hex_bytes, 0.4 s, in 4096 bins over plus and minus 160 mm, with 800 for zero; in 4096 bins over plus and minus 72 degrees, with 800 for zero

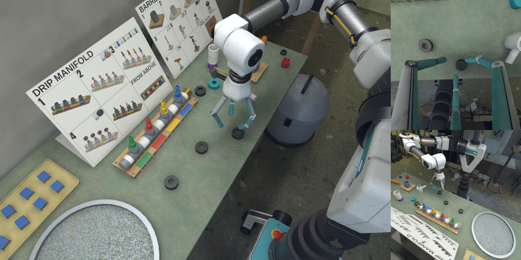R 121 746 555, -1 100 0, 90 1 43, 55, tips 0 -34 199, 29 17 199, -30 17 200. Base. Camera 827, 1 82 57, 100 -1 0

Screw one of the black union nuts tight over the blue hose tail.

7958C694A7FC7FC6D9AE9800800800800800800800800800800800800
